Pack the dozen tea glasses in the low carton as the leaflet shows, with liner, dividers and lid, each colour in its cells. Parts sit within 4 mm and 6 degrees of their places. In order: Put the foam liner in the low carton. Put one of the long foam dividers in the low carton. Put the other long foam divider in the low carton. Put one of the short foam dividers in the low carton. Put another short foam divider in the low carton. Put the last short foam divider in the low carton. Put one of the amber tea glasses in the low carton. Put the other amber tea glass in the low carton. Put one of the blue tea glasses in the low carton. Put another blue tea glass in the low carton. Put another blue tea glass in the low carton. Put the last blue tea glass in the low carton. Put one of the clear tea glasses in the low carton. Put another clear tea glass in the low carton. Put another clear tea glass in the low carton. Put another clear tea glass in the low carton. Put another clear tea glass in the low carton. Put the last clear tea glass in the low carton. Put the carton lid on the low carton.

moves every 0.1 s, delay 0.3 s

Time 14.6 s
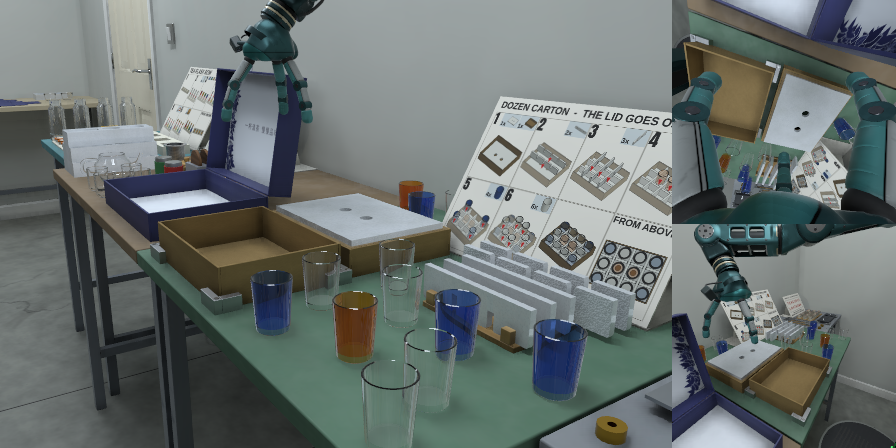C516 R472530541500600500593500536148t500416653i573542653m427542653e463462487

hold
R503501500500502499500
R507502500500505498500
R511503499500508497500
R515505498499512496500
R517507497499514495500
R518506498500514494500
R517506498500514495500
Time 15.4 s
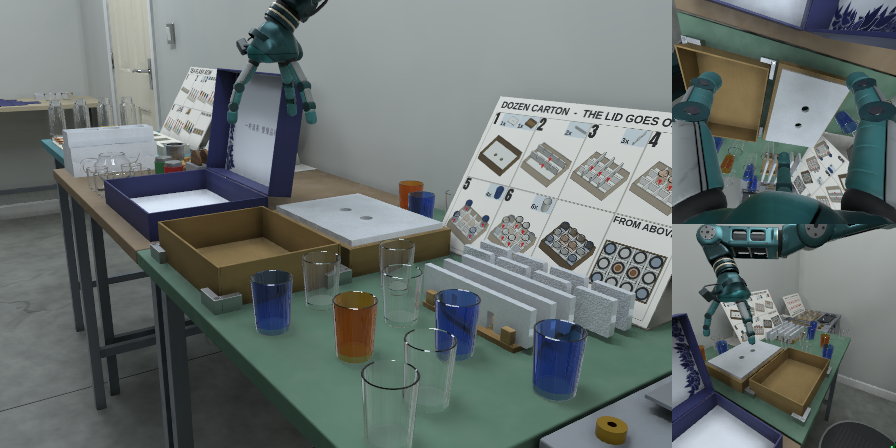C516 R476532540504600499597496524148t500416653i573542653m427542653e464465485

R517505498500515495500
R516505497500515496500
R516505497500514496500
R515505496500515496500
R514505496500515496500
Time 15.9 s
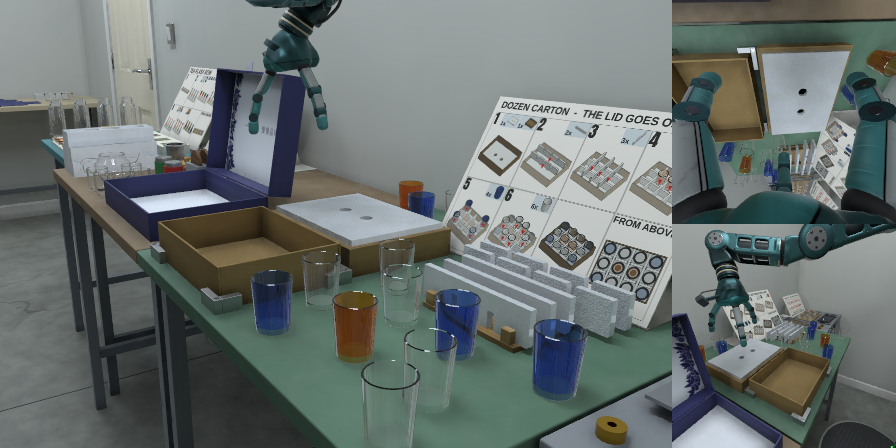C516 R486535539513599496599487497148t500416653i573542653m427542653e466472482

R513504496500515497500
R513503496500515497500
R512503496501515498500
R511503495501515498500
R510502495501513498500
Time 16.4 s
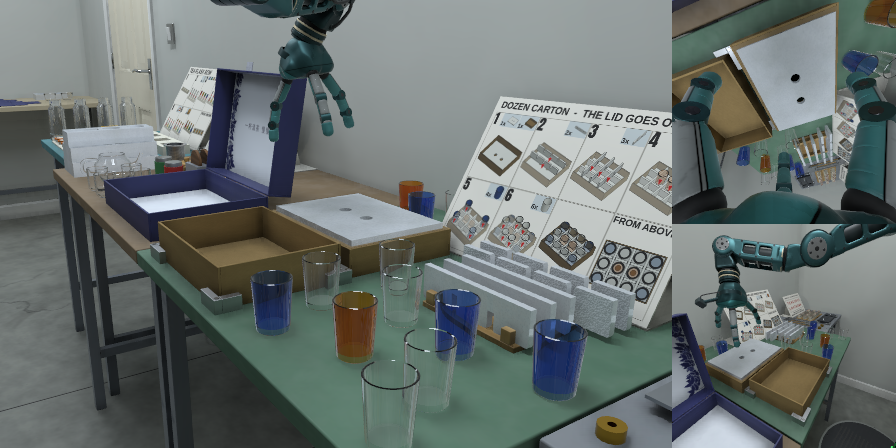C516 R494537536517598491593481470148t500416653i573542653m427542653e468476478

R509502496501512499500
R507502497501509499500
R505502498500506499500
R502502499500503499500
hold
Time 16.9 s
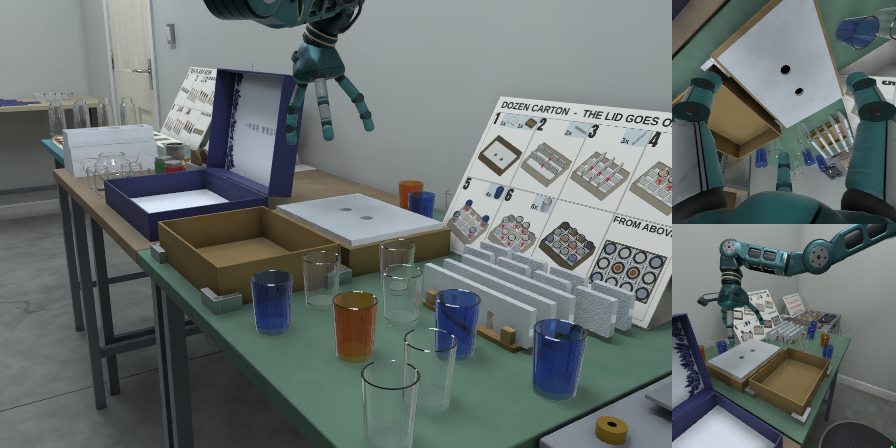C516 R499538534517598489583480448148t500416653i573542653m427542653e469481475

hold
R500499500500500500500
hold
R502500499500503500500t500506500i495497500m505497500
R503501497501506500500t500512500i490494500m510494500
R506501496502510500500t500511500i490494500m510494500
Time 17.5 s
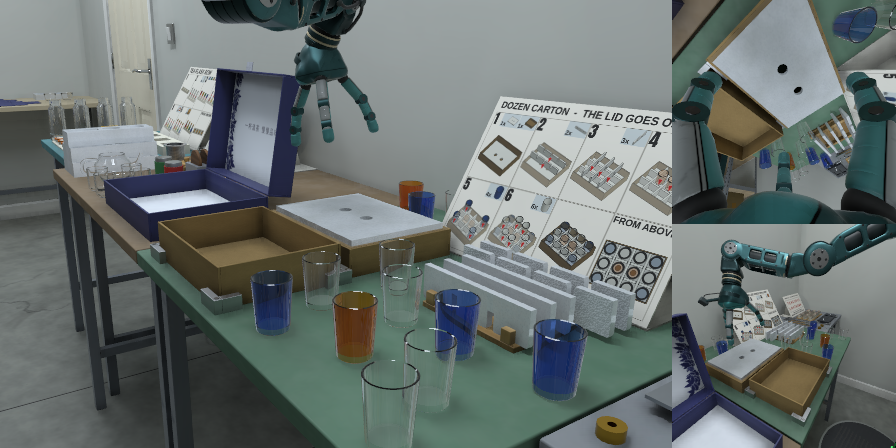C516 R499539534518598488581479446148t500416653i573542653m427542653e469482475

R509502495502514500500t500509500i491495500m509495500
R510502495502516500500t500506500i491495500m509495500
R509502495502517500500t500505500i491495500m509495500
R508502495503517500500t500505500i491495500m509495500
R507503495503517501500t500507500i491495500m509495500
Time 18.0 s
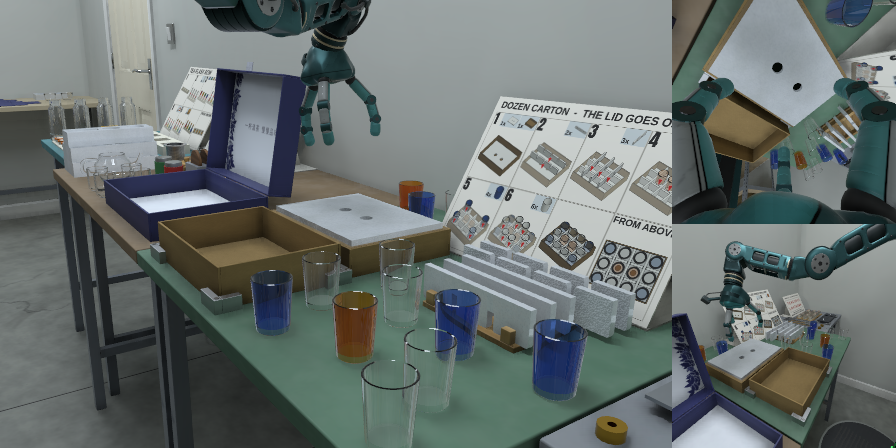C516 R503539532515598488568481430120t500431653i559534653m441534653e470485472

R507502495503517501500t500508500i491495500m509495500
R506501495504517501500t500508500i490494500m510494500
R506500495504516502500t500508500i490494500m510494500
R506500495504516502500t500508500i490494500m510494500
R506500496505516502500t500508500i495497500m505497500
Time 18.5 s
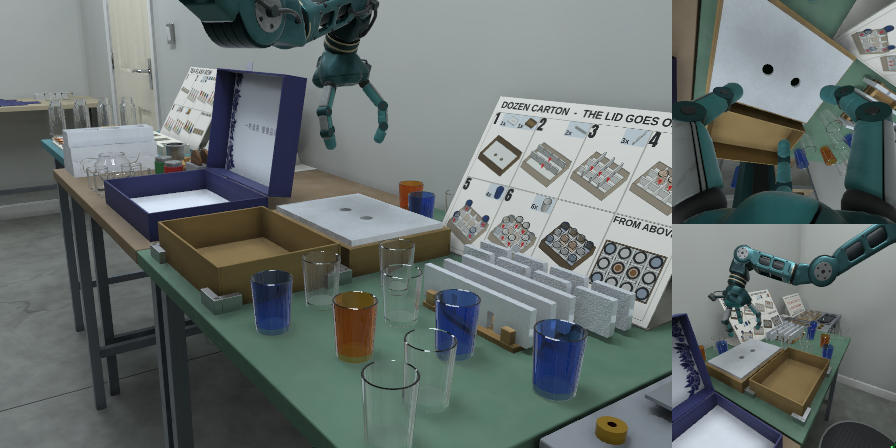C516 R507540529509599489543486411092t500442653i545526653m455526653e471491467

R506500497505516503500t500509500i497498500m503498500
R505499497505515503500t500503499i498499499m502499499
R504499497504513502500t500507498i489494497m511494497
R503499498503510501500t500503500i499500500m501500500
R502499498503507501500t500504501
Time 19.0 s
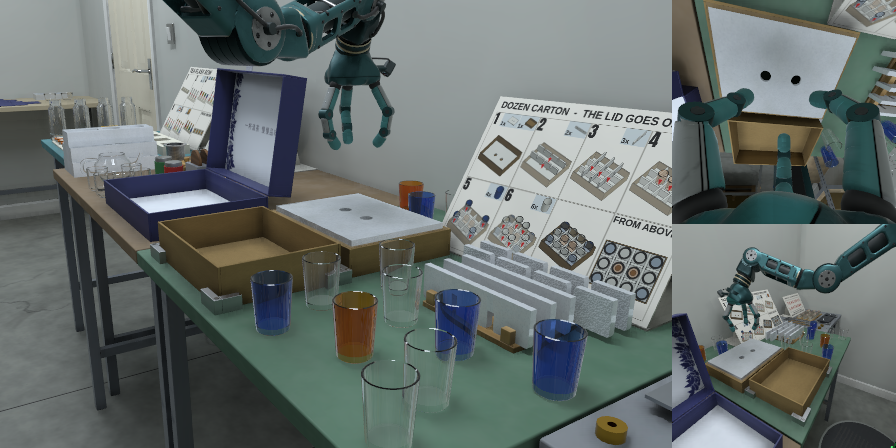C516 R509540527502600496515496401070t500454653i536521653m464521653e471496462

Rt500502501
Rt500502500
hold
hold
hold
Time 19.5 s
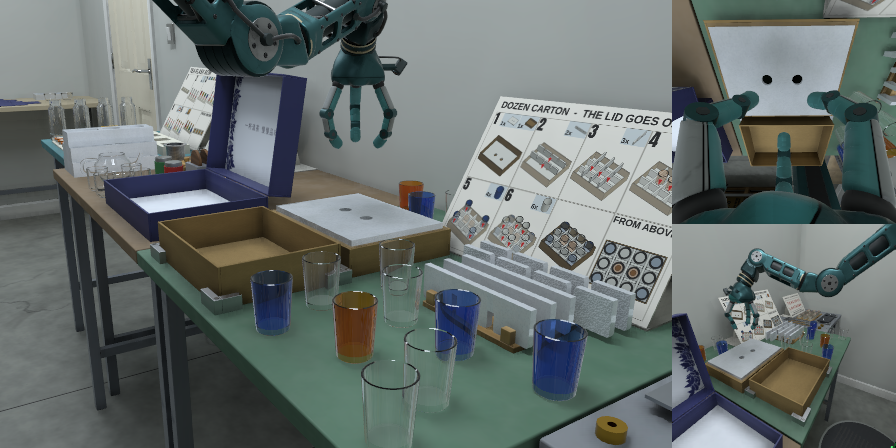C516 R510540527500600500504500400065t500459652i535520653m465520653e470498459

R501500499500501500500 B500500501
R501500498 B501500503
R501500498 B501500505
R501500498 B501500508
R502500496500501500500 B502500510
R503500494 B503500511
R506500493500502500500 B503500513
R507500492500502500500 B503500515
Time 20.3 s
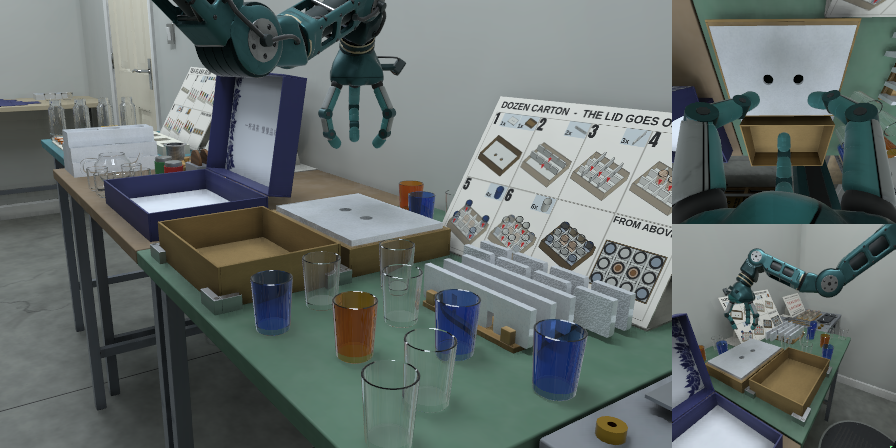C516 R509540528500600500505500400065t500459652i535520653m465520653e470499460

R507500491500503500500 B503500516
R509500489500503500500 B504500517
R510500487500503500500 B504500519
R511500487500503500500 B504500520
R512500486499504500500 B504500521
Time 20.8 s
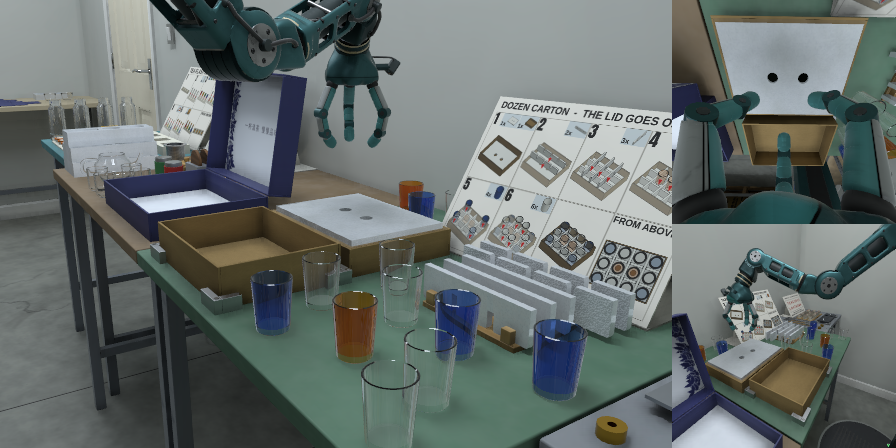C516 R507540529500600501505501400065t500459652i535520653m465520653e469501461

R513500485499504500500 B505500522
R513500485500504500500 B505500523
R514500484500504500500 B505500524
R515500483500504500500 B505500524
R515500482500505500500 B505500524
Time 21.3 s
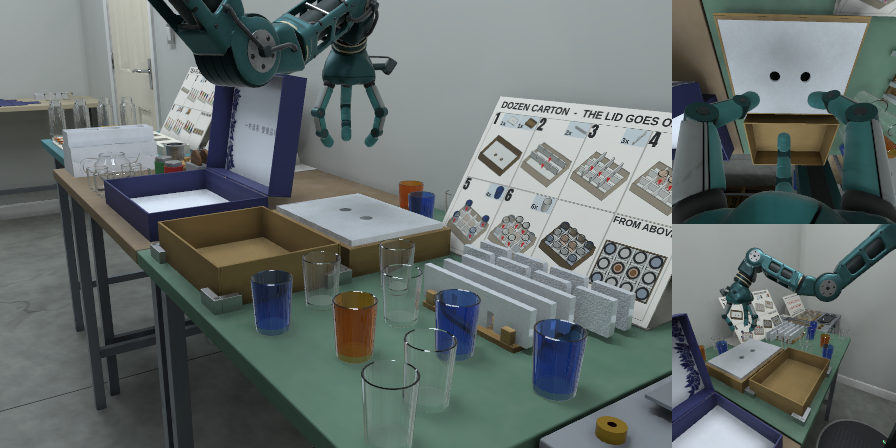C516 R506540530500600500507500400065t500459652i535520653m465520653e469503462

R516500482500505500500 B505500524
R516500482500505500500 B505500524
R516500482500505500500 B505500524
R516500483499504500500 B505500524
R516500483499504500500 B505500523
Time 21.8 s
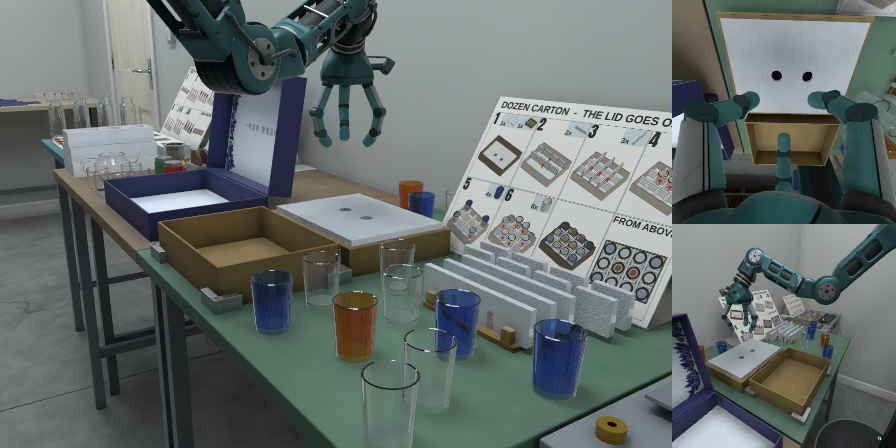C516 R506540530500600501507501400065t500459652i535520653m465520653e469505463

R516500483500505500500 B505500522
R516500483500505500500 B505500521
R516500483500504500500 B504500520
R515500484500504500500 B504500519
R513500486500504500500 B504500518
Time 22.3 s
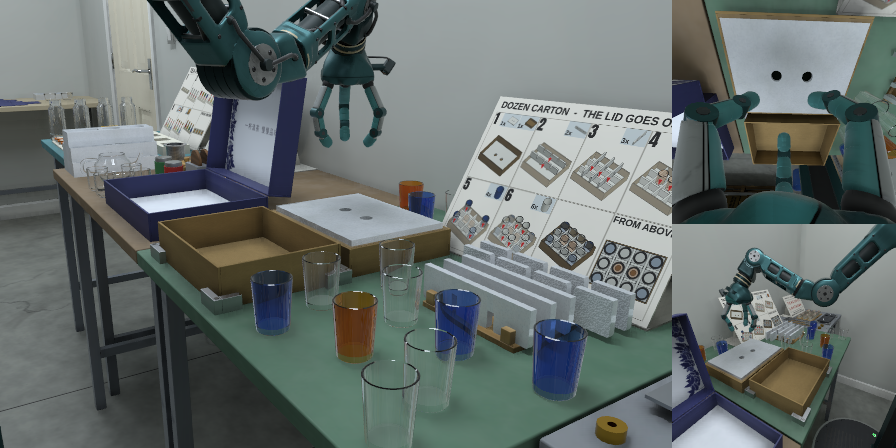C516 R506540530500600501507501400065t500459652i535520653m465520653e469507464

R513500487499504500500 B504500517
R512500487499504500500 B503500515
R512500488500503500500 B503500513
R511500489500503500500 B502500511
R510500490500503500500 B502500509
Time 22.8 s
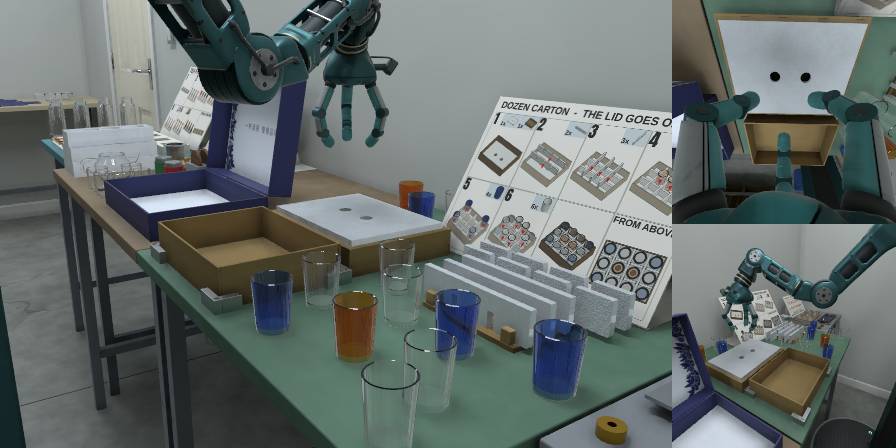C516 R507540529500600500506500400065t500459652i535520653m465520653e470508465

R508500492500502500500 B501500507
R507500494500502500500 B501500505
R506500495 B501500503
R504500496
R503500497500501500500
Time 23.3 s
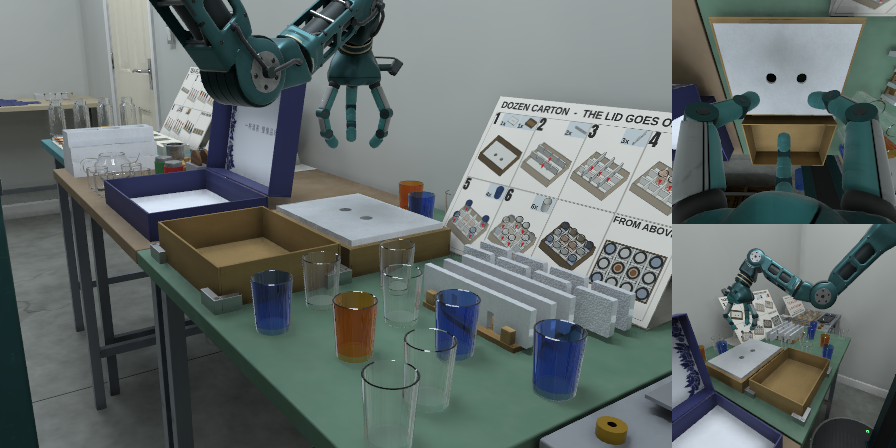C516 R509540528500600500505500400065t500459652i535520653m465520653e471508464

R503500498
hold
hold
R500499500
hold
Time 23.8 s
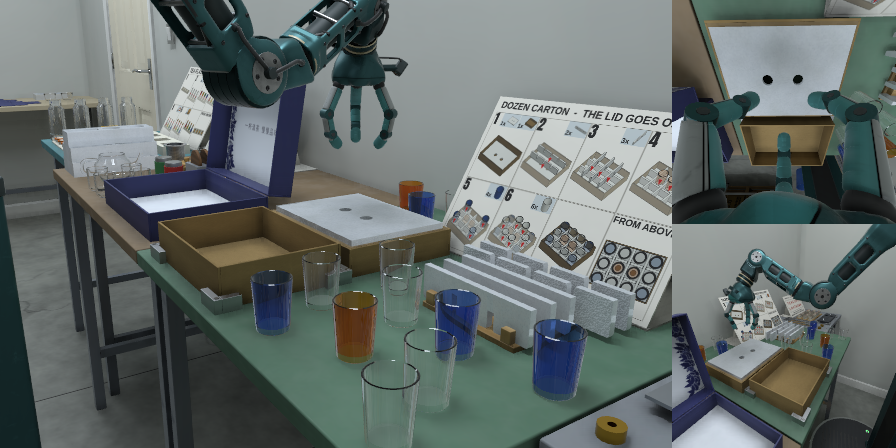C516 R511540527500600500503500400065t500459652i535520653m465520653e471509464

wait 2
Rt500478500i515509501m507496502
Rt500482501m511494499
Rt500478499i515509500m514492496
Rt500478496i515509498m514492495
Rt500478495i515509498m514492494
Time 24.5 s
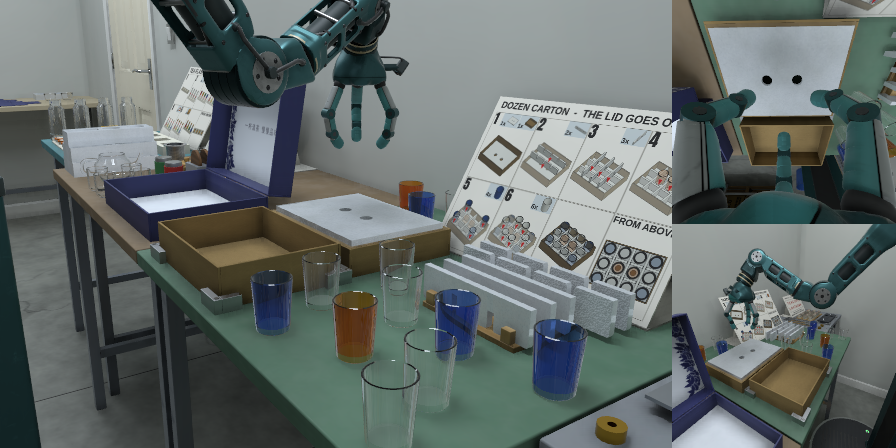C516 R511540527500600500503500400080t500443653i545526654m470517654e471509464

Rt500478493i515509497m513492493
Rt500483494i515509495m513492492
Rt500487495i515509494m512493491
Rt500491497i515509493m511493491
Rt500493498i514508493m510494493
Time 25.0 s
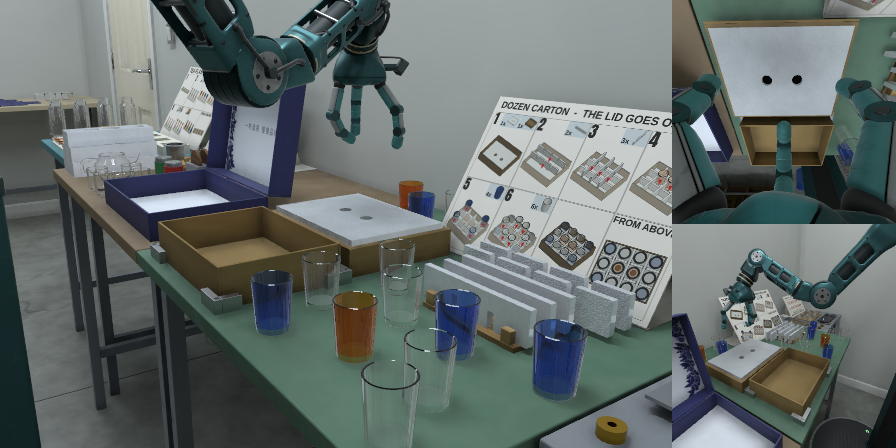C516 R511540527500600500503500400101t500412646i567539651m491505644e471509464

Rt500494498i511506494m509495494
Rt500494498i508505496m508495495
Rt500517507i495497505m508495494
Rt500525510i485492507m506496495
Rt500524510i485491508
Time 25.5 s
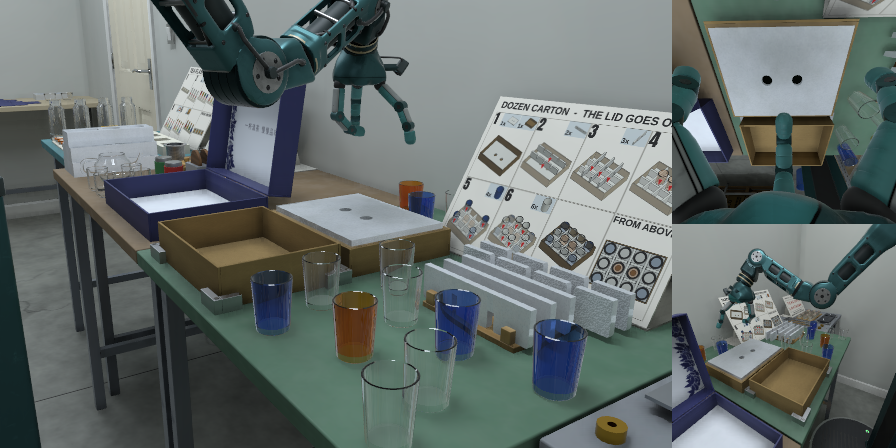C516 R511540527500600500503500400123t500399642i587550641m506496633e471509464

Rt500524506i485491507
Rt500525504i485491505
Rt500526502i485491504
Rt500524499i484491503
Rt500518497i484491502
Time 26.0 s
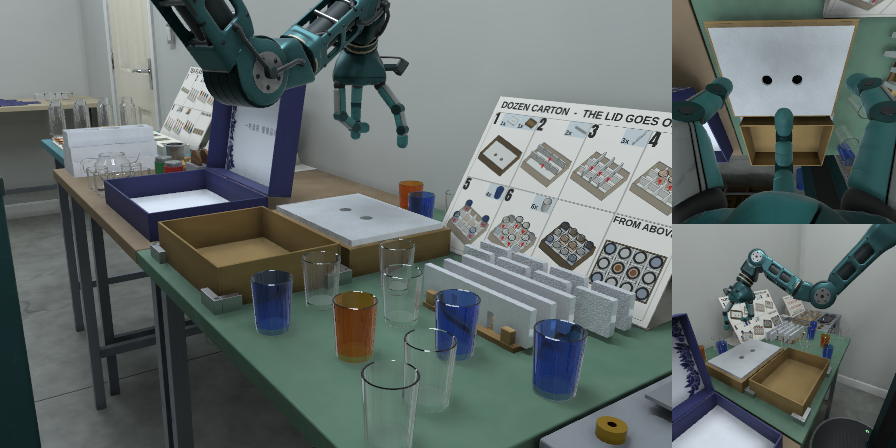C516 R511540527500600500503500400087t500437654i567539652m512493628e471509464

Ri484491501
Ri485491500
Rt500501500i486492499
Ri489494498
hold
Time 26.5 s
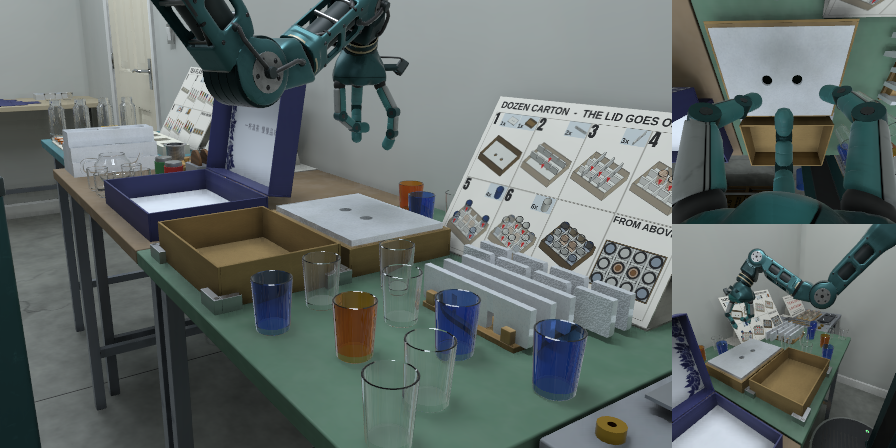C516 R511540527500600500503500400051t500463652i543525655m512493628e471509464

R500501500
R499508499
R497517499
R496526498
R495532498500499500500
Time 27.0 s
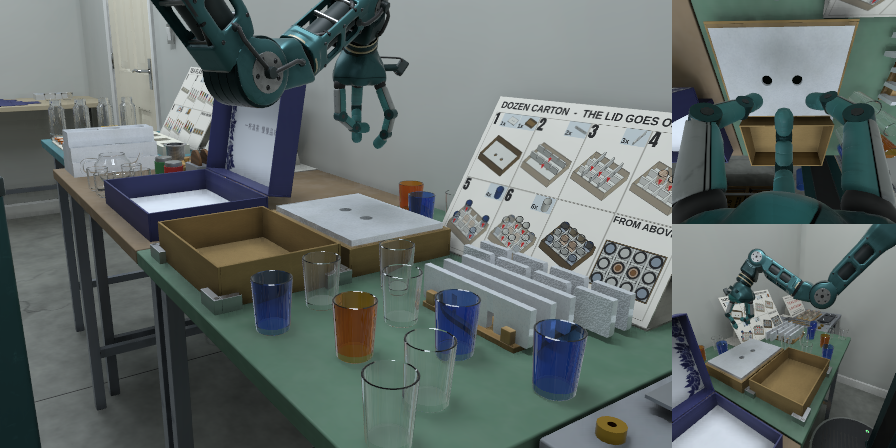C516 R511541527500600500503500400043t500463653i533519653m512493628e471509463

R494535499
R494535500
R494531499500500499500
R495526498500499499500
R496518499
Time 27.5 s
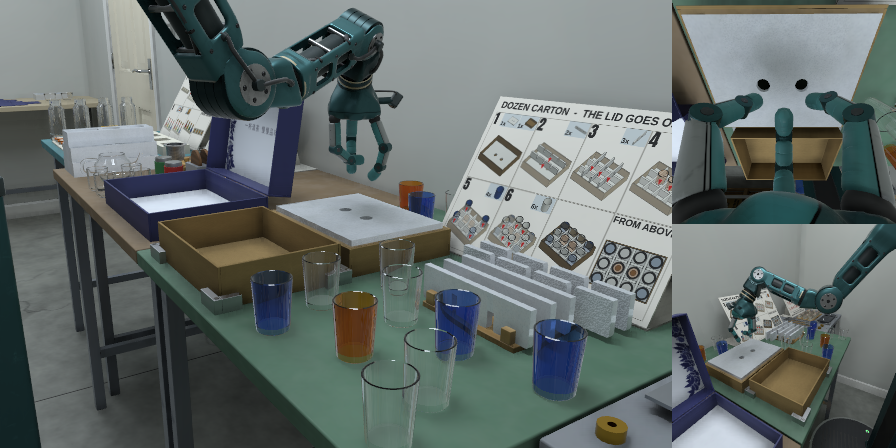C516 R508558526499600500504500400043t500463653i532519653m512493628e467513460

R497512499
hold
hold
hold
R500500500
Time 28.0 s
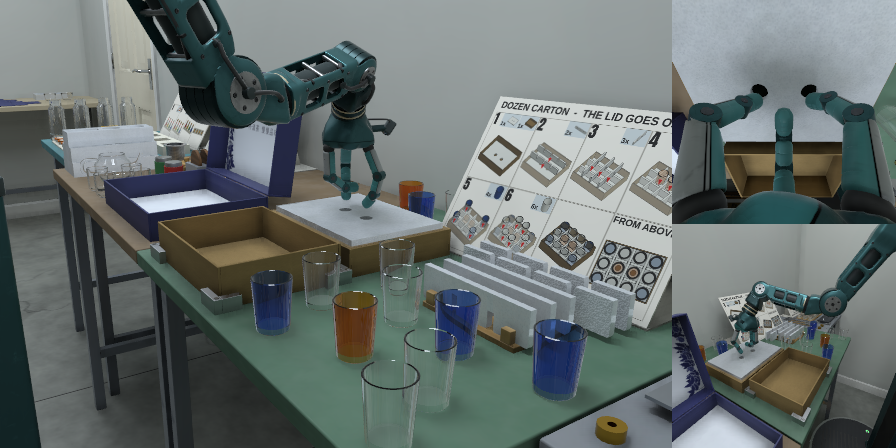C516 R506567525500600500505500400043t500463653i532519653m512493628e464515458

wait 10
R500501499
R500503499
R499505499
R499506500
R500506500
R500506500
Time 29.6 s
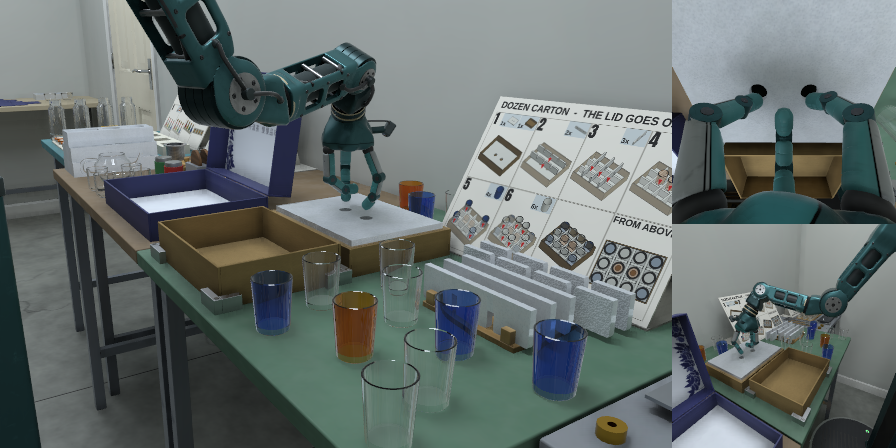C516 R506568525500600500505500400043t500463653i532519653m512493628e464515457

R500505499500501500500
R500504499
R500504500
R500504500
hold
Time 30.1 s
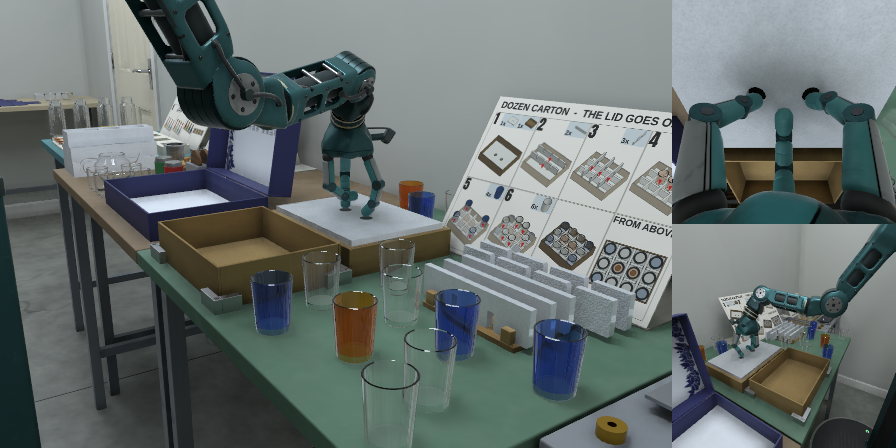C516 R506571525500600500504500400043t500463653i532519653m512493628e464515457

R500502500
R500503500
hold
R501501501
R501501501
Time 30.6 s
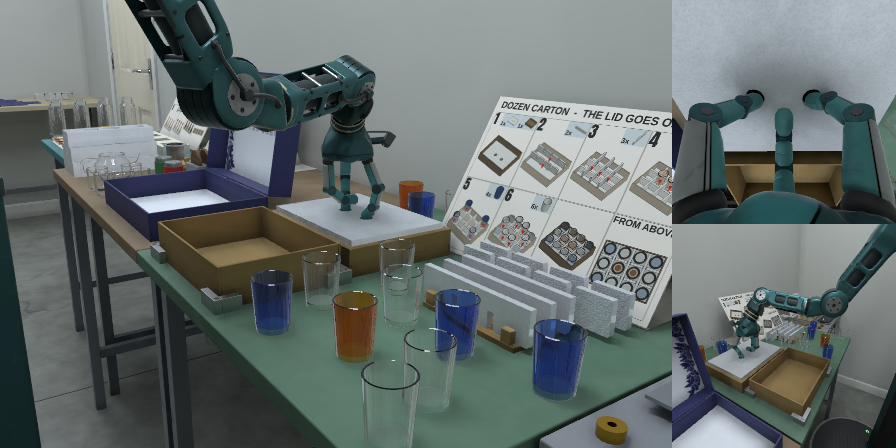C516 R506573525500600500504500400043t500463653i532519653m512493628e464515457

R500502500
R500502500
R499502500
R500501500
R500501500
